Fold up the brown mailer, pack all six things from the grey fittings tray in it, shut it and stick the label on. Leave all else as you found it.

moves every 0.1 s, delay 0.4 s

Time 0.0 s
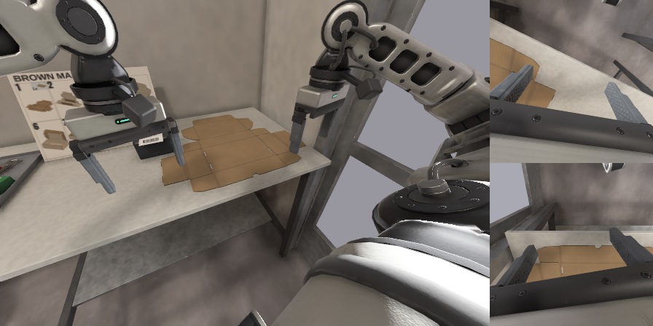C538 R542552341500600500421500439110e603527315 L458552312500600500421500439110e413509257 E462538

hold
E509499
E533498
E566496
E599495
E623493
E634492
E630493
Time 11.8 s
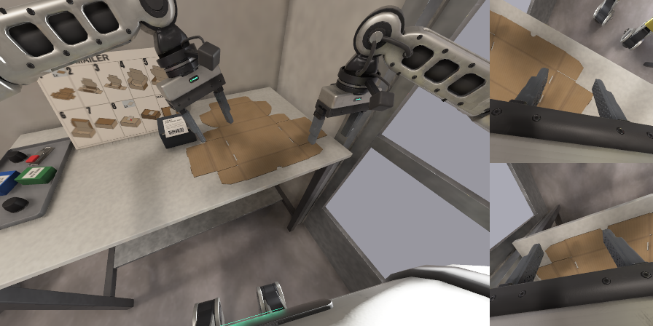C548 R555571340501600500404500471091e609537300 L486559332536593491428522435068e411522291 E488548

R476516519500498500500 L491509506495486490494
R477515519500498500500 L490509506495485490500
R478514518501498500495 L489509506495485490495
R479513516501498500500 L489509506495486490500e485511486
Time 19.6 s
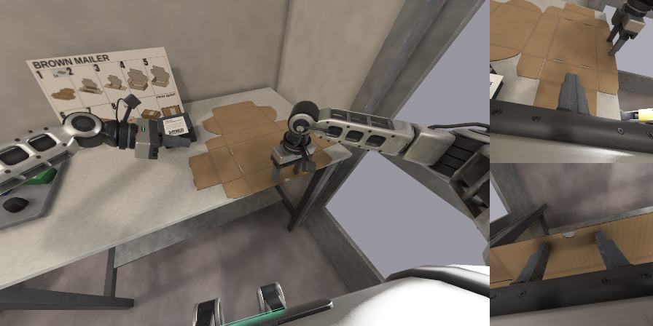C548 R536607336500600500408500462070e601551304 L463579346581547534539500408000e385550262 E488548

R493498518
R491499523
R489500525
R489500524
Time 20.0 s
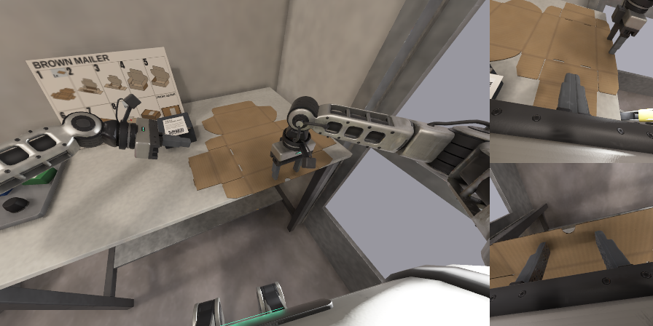C548 R535605338500600500408500462070e599551306 L463579346581547534539500408000e385550263 E488548

R491500520
R493501516
R496502511
R497503506
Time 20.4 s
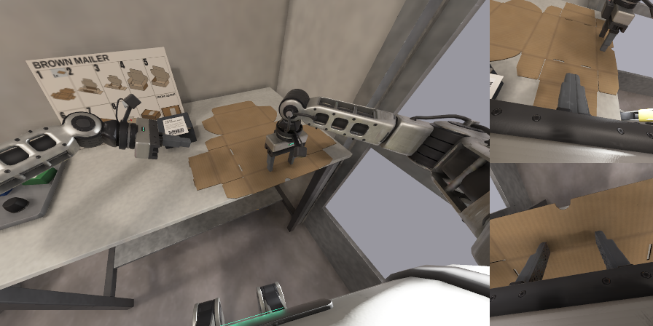C548 R531605348500600500408500462070e592551310 L463579346581547534539500408000e385550262 E488548

R498505504
R499506503
R499506502
R500505501
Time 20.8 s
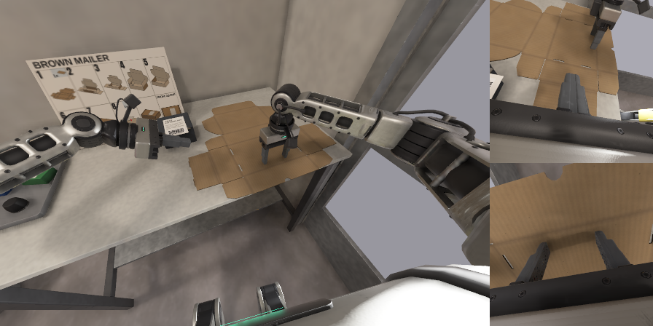C548 R529605354500600500408500462070e588551312 L463579346581547534539500408000e385550262 E488548

R500503501
hold
R500503501500500500500
hold
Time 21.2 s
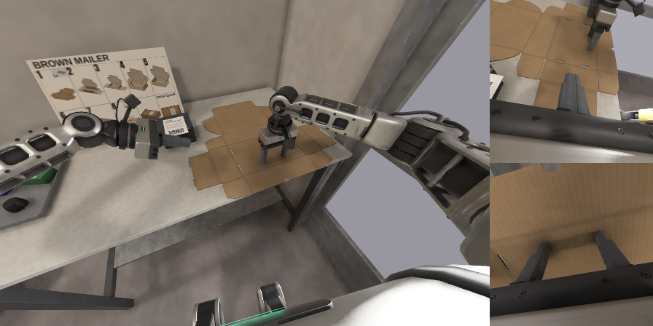C548 R528607355500600500408500461070e587552313 L463579346581547534539500408000e385550263 E488548

R500503500
R501503499
R502502497
R503502494
R504502491
R504501490
R504501490
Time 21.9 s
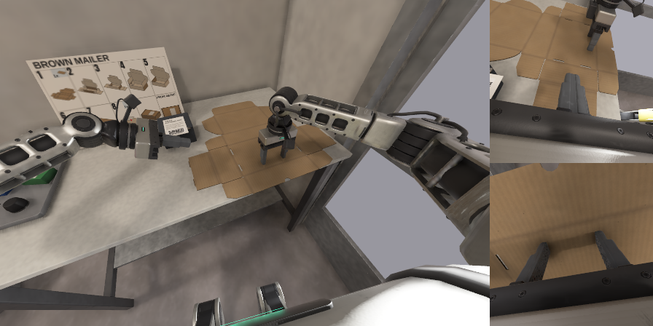C548 R528607355500600500408500461070e587552312 L463579346581547534539500408000e385550263 E488548

R504501491
R503501492
R503501492
R503501493
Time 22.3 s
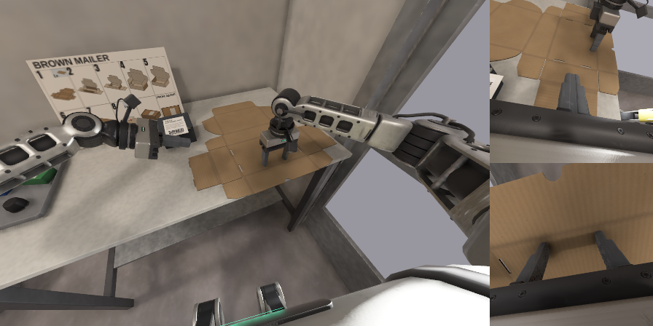C548 R530607352500600500408500461070e590552311 L463579346581547534539500408000e385550262 E488548

R502501495
R502501497
R501501498
hold
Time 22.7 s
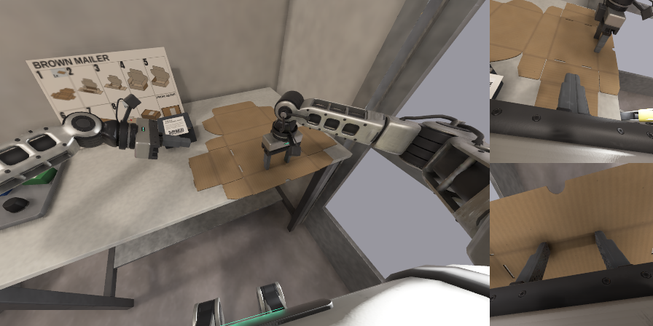C548 R531607348500600500408500461070e592552309 L463579346581547534539500408000e385550262 E488548

hold
R501499499500500500505 L502502502500500501514
R501496499 L504503503
R502491500 L507504504499500502500
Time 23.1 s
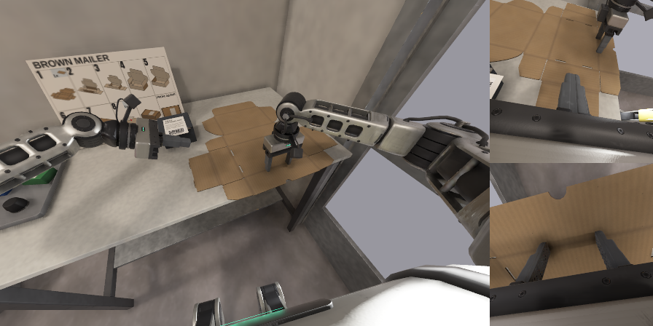C548 R531607347500600500408500462070e593552309 L463579346581547534539500408000e385550262 E488548

R502488500 L508505505499500502507
R502488500 L509506506499500503500
R501489499500500500505 L510508507499500503508e506496512
R501491499 L511507507499500503500
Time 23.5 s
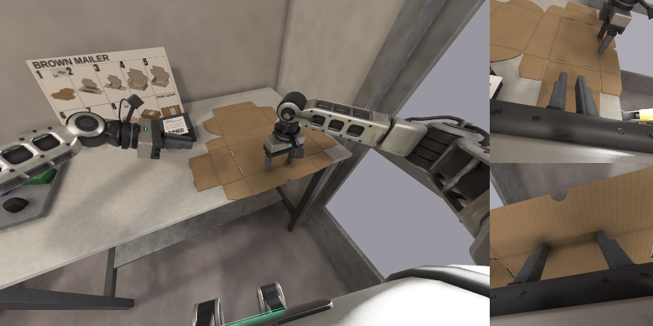C548 R532606347500600500408500462075e594551309 L464580347581548534539500408014e386550264 E488548

R501493499 L511508507498500503507
R502495499 L511508507499500503500
R502497499500501500500 L512509507499500503507
R503497499500503501500 L512508507499500503500
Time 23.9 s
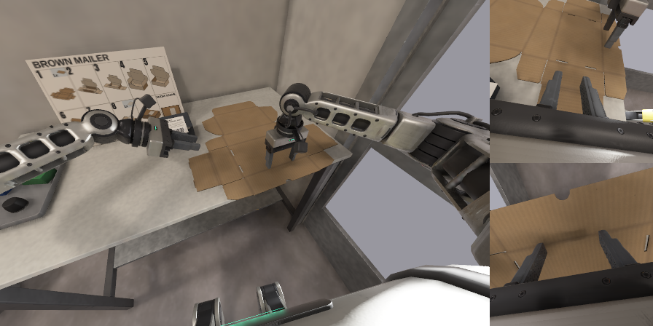C548 R533601346500600500408500461080e595549309 L469583349579552533539500408029e389548269 E488548

R503497499500504501503 L512508507499500503507
R503498498501505502500 L511508506499500502500
R502498498501507502500 L511507506499500502500
R503498499501509503500 L511506506499500502500
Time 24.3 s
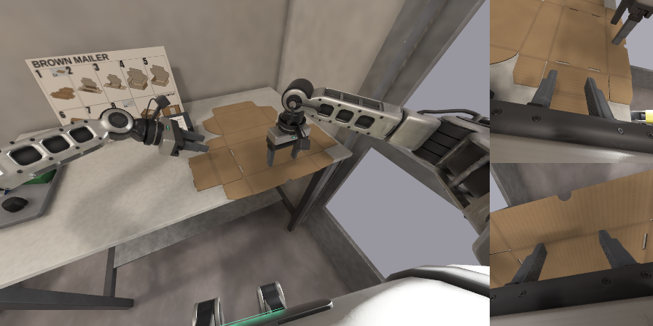C548 R534599346499600501407500463080e596548308 L474586352576556532539500408043e393548274 E488548

R503498499501509503500 L512506506499500502504
R504498498501510504500 L511507505499499502500
R504499497502512504504 L511506505499500502500
R504499497502513505500 L512506506
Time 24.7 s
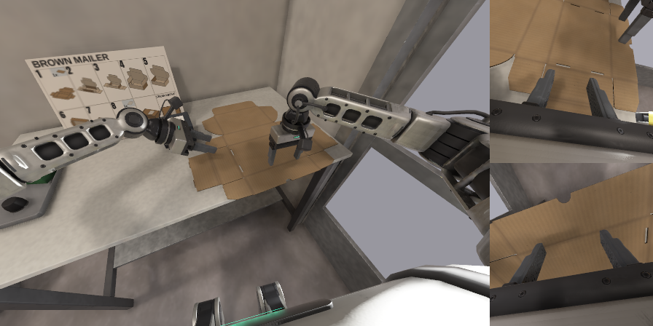C548 R535598345496600502404497473083e598548307 L479589355575559531538500408050e397548279 E488548

R504498498502514505500 L513506507500500502504
R504498498502515505500 L513506506
R504499498502516505500 L513505506499500502500
R504499498502516506500 L512507506
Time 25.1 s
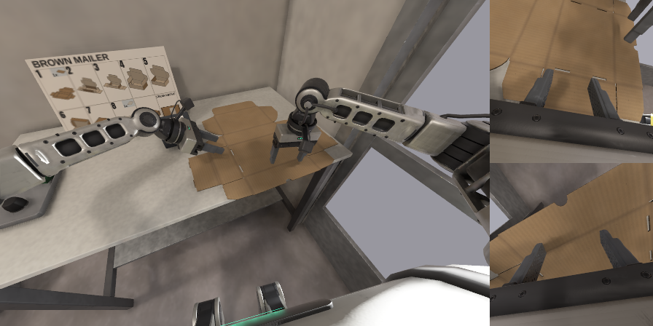C548 R536597344491599506401492489087e603548303 L483592357573561530538500408054e402548282 E488548

R504499498502517506503 L513506506499500502504
R504499498503517506500 L513507505
R504499498503517507500 L512506505500500501500
R504499497503518507500 L511507504500500501500
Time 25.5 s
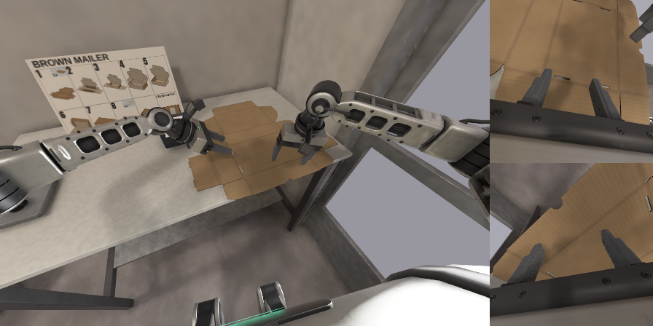C548 R538597343485598512402484512087e607548299 L489594360571563530538500408058e408549286 E488548

R504499498503518507500 L510506504500499502504e511497507
R503499498503517506500 L509505505
R503499498503517506503 L508504505500500501500
R503499498503517507500 L507505503
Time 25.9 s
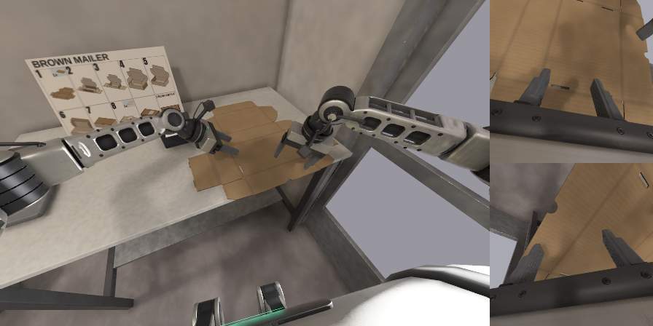C548 R540596342480596521411474536090e612547294 L494597362570565529538500408062e413550289 E488548

R504499498503516507500 L506505502499500501504
R504499498503515506500 L505505502
R504499497502515506500 L504505502
R504499497502514506500 L502505501
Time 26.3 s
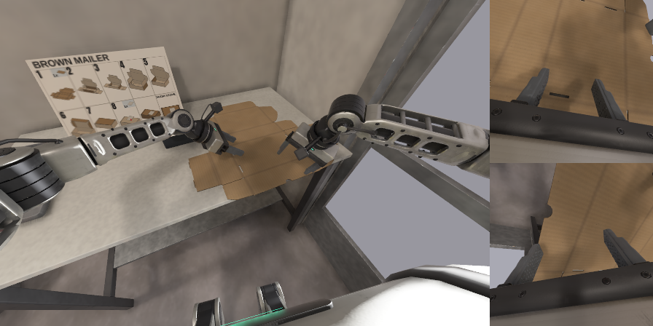C548 R541596341477593530426463556093e616547289 L498600364569566529538500408066e417550291 E488548

R503499498503513505504 L502505501
R502500498503512504500 L501505501
R502500499503510505500 L501505501
R502500499503509505500 L501505501
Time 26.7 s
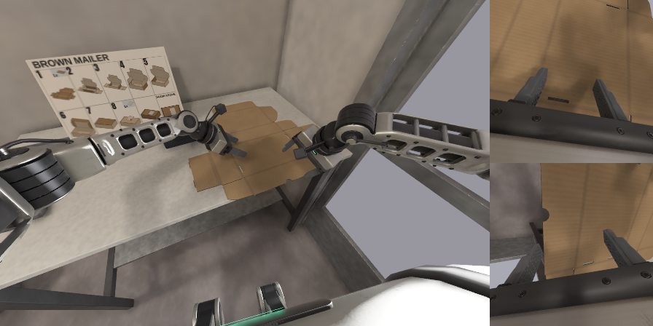C548 R543595340477589539443455569093e619545284 L500602365568567529539500408070e420551292 E488548

R502499499502508504500 L502505500
R501499499502507503500 L502505500
R501500499503505503503 L501504501
R501500500503504502500 L500503501
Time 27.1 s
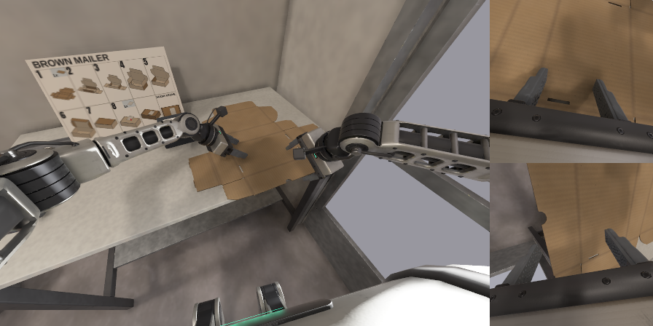C548 R544595340477586547458448575097e621545282 L500604365568567529539500408070e421552292 E488548

R501501500502503502500 L500503500
R500502500502501501500
R500503500503500501500
R500505501503500501500
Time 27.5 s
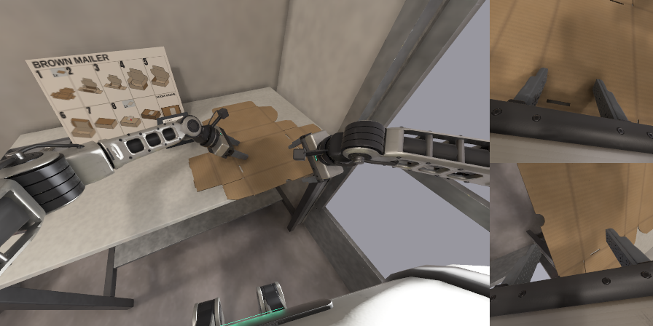C548 R544595340478583552467444576100e622545280 L501605365569567529539500408070e422553292 E488548

R500507501503500501500
R499508502503500502500
R499509501
R499510502502500501500
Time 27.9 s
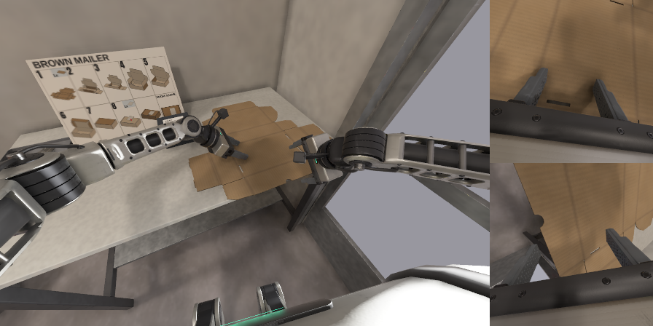C548 R544596340477580555469440574100e622545279 L501605365569567529539500408070e422553292 E488548

R499509502502500501500
R500507502
R500505503501500500500
R499504504
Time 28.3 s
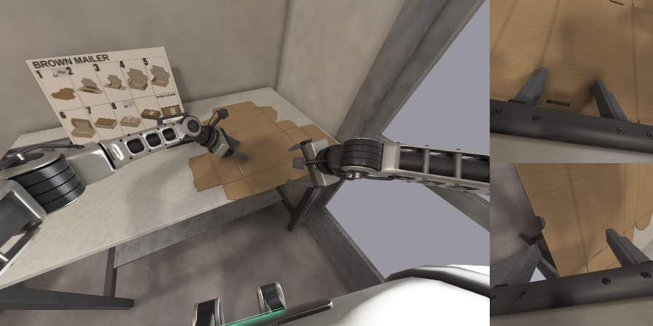C548 R544600340476578558470437572100e622546279 L501605365569567529539500408070e422553292 E488548

R498502504
R498501505
R497501506
R497501506
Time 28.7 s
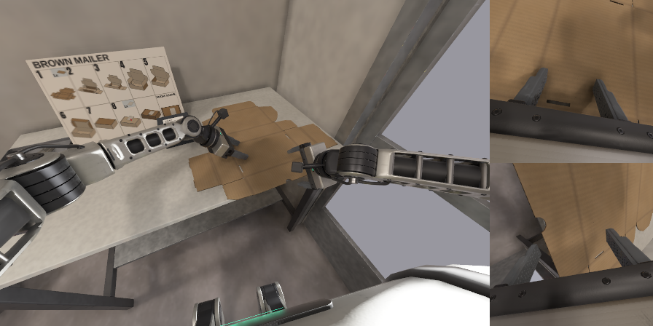C548 R544602341475577559470436571100e622547279 L501605365569567529539500408070e422553292 E488548

R498501506
R499501505
R499501504
R499500502
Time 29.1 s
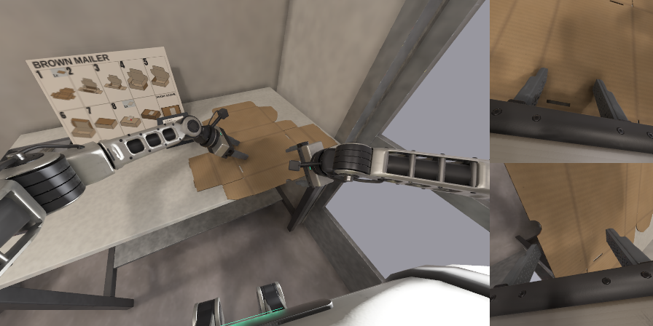C548 R543603344475577559470436571100e620549280 L501605365569567529539500408070e422553292 E488548

hold
hold
hold
R500499500
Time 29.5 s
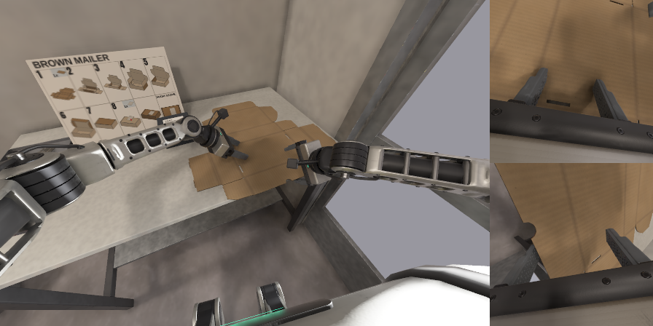C548 R542603345475577559470436571100e620550281 L501605365569567529539500408070e422553292 E488548

R500498500 L499504500
R500497500
R500496500 L500504499
R500495501
R500494501
R499492502
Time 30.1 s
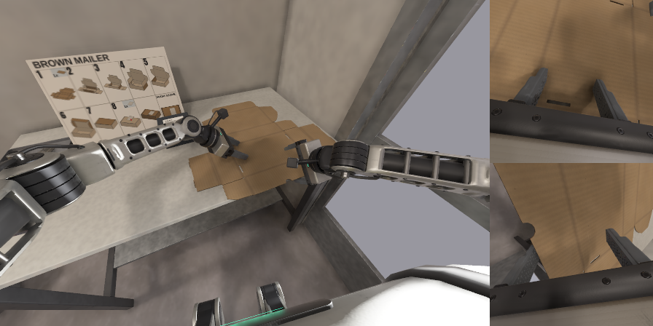C548 R542602345475577559470436571100e620550281 L501605366569566529539500408070e422553292 E488548

R499490502
R498489502499500500500
R498489502
R497490504498500499500
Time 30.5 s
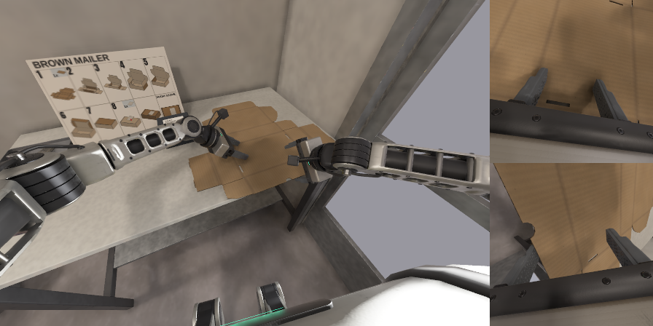C548 R542600345475577559470436571101e620549281 L501605365569566529539500408070e422553292 E488548

R497490505498500499500
R496490507497500500500
R496490509497500499500
R495491510496500499500
